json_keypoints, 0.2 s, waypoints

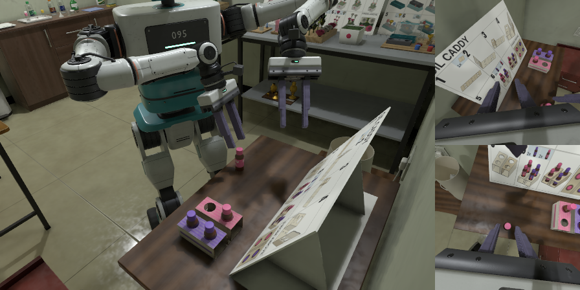R 413 56 106, 33 19 -93, 50 -87 0, 42. L 544 154 204, 58 -33 -74, -50 -87 0, 42. Camera 1035 -267 582, -75 32 -58, 42 91 -5
{"right": {"points": [373.2, 33.1, 216.7, 397.0, 82.7, 105.6, 428.1, 28.5, 105.6]}, "left": {"points": [473.9, 194.4, 292.9, 528.0, 127.3, 203.8, 559.1, 181.5, 203.7]}}

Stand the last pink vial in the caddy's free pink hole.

{"right": {"points": [380.8, 35.9, 194.7, 404.2, 85.7, 83.6, 435.7, 31.8, 83.6]}, "left": {"points": [474.2, 194.4, 292.6, 528.2, 127.2, 203.5, 559.3, 181.4, 203.3]}}
